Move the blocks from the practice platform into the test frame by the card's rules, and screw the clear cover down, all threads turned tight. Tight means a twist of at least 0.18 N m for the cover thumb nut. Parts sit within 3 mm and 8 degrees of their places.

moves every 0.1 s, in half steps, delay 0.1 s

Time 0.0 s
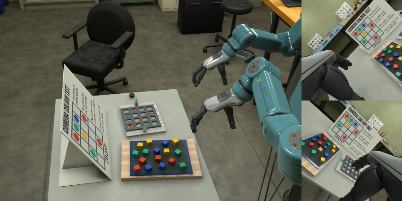C537 R559695539500600500400500494096t515488623i521606624m504606625e645669573 L547674450500600500600500506096t515512623i521394624m504394625e576630378

hold
R500494500 L500496500
R500486500 L500492500
R500470500 L500488500
R500452500 L500488500
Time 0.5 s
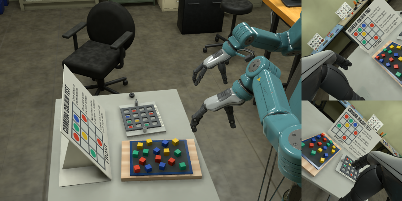C537 R559692539500600500400500494096t515488623i521606624m504606625e644668574 L547673450500600500600500506096t515512623i521394624m504394625e576630378

R500438500 L500490500
R498430500
R500434500
R498444500
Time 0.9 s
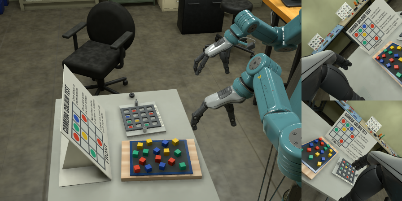C537 R559678539500600500400500494096t515488623i521606624m504606625e636665577 L547672450500600500600500506096t515512623i521394624m504394625e576629378

R498460500
R498474500
R498486500
hold
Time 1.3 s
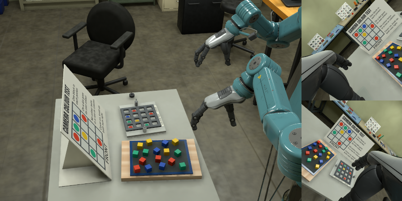C537 R559672539500600500400500494096t515488623i521606624m504606625e631663579 L547672450500600500600500506096t515512623i521394624m504394625e576629378

hold
hold
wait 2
B501495501
B502487504
